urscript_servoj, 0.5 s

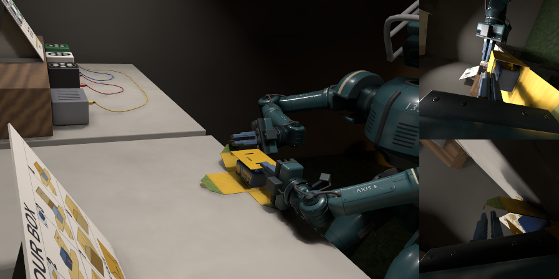R joints 62 49 -81 127 -22 -76 33, 541 -161 77, 100 0 0, -1 57 -82, 9. L joints 98 30 -127 77 39 56 144, 539 5 65, 0 -100 0, -1 0 -100, 0. Torso joints 255. Base. Camera 1059 760 474, -40 -85 -36, -92 39 9
servoj([1.0754, 0.8495, -1.4060, 2.2136, -0.3768, -1.3279, 0.5833]) # right
rq_move(234) # right
servoj([1.7170, 0.5213, -2.2151, 1.3435, 0.6846, 0.9717, 2.5054]) # left
rq_move(254) # left
set_torso([0.255])
set_base([0.000, 0.000, 0.0000])

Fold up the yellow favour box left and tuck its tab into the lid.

servoj([1.1374, 0.8615, -1.4467, 2.2220, -0.3437, -1.3438, 0.3693]) # right
rq_move(232) # right
servoj([1.7169, 0.5214, -2.2159, 1.3423, 0.6824, 0.9714, 2.5035]) # left
rq_move(252) # left
set_base([0.000, 0.000, -0.0001])
